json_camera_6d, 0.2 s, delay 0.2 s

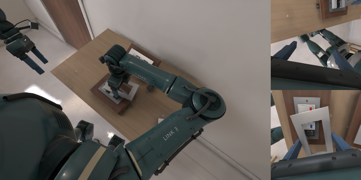R -69 -19 608, -2 44 90, 41 -81 41, 87. L -404 -107 552, 36 68 65, 40 51 -76, 110. Base. Camera 647, 2 -44 -90
{"right": {"position": [-0.069, -0.019, 0.608], "rotation": [-0.911, -0.377, 0.165, 0.411, -0.814, 0.410], "gripper": 0.087}, "left": {"position": [-0.404, -0.107, 0.552], "rotation": [0.845, -0.528, 0.085, 0.398, 0.514, -0.759], "gripper": 0.110}, "base": [0.000, 0.000, 0.000]}

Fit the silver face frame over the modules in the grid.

{"right": {"position": [-0.114, -0.016, 0.618], "rotation": [-0.808, -0.538, 0.238, 0.588, -0.720, 0.368], "gripper": 0.078}, "left": {"position": [-0.404, -0.107, 0.551], "rotation": [0.845, -0.529, 0.085, 0.398, 0.514, -0.759], "gripper": 0.110}, "base": [0.000, 0.000, 0.000]}
